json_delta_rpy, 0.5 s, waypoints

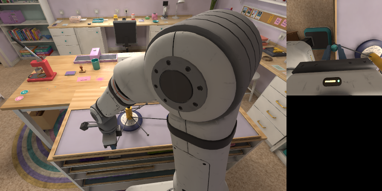R 322 237 90, 0 0 -100, 100 5 0, 22. Base. Camera 6 140 658, 73 -8 -67, -11 -99 0

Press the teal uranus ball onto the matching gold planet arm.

{"arm": {"position": {"x": -0.2, "y": 0.5, "z": -10.5}, "rotation": {"roll": 0.1, "pitch": -0.3, "yaw": 0.1}, "grip": 0.15}, "base": {"forward": 0.3, "left": 0.1, "turn_left": 0.0}}
